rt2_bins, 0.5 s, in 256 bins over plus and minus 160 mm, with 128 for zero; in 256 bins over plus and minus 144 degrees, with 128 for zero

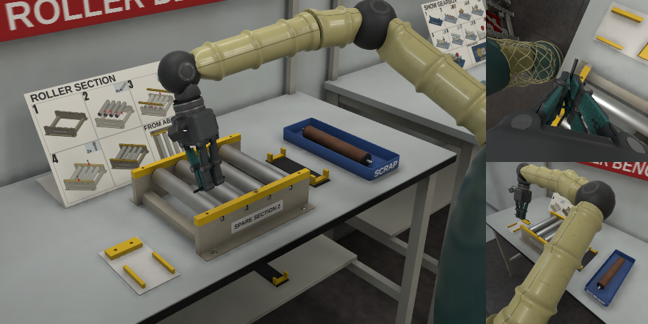R 650 185 184, -34 3 -94, 94 -5 -34, 4. Camera -58 959 783, 55 -69 -47, -78 -62 -1

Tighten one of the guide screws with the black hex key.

0 121 74 128 130 154 133 254
